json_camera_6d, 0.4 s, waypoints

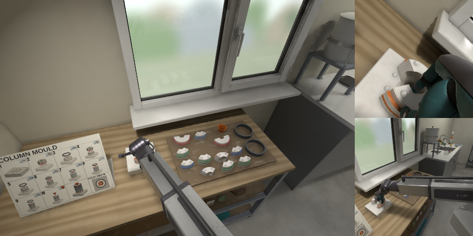R -200 203 944, 1 75 67, -24 -64 73, 7, tips 15 28 122, 15 67 123, 7 33 70, -8 28 64, -17 31 57. Base. Camera 883, 0 -74 -68
{"arm": {"position": [-0.200, 0.203, 0.944], "rotation": [-0.970, 0.167, -0.179, -0.245, -0.644, 0.725], "gripper": 0.007, "thumb": [0.015, 0.028, 0.122], "index": [0.015, 0.067, 0.123], "middle": [0.007, 0.033, 0.070], "ring": [-0.008, 0.028, 0.064], "little": [-0.017, 0.031, 0.057]}, "base": [0.000, 0.000, 0.000]}

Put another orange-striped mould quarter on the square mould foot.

{"arm": {"position": [-0.201, 0.204, 0.944], "rotation": [-0.970, 0.167, -0.179, -0.245, -0.643, 0.726], "gripper": 0.012, "thumb": [0.015, 0.024, 0.122], "index": [0.015, 0.072, 0.123], "middle": [0.007, 0.032, 0.071], "ring": [-0.008, 0.028, 0.063], "little": [-0.017, 0.031, 0.057]}, "base": [0.000, 0.000, 0.000]}
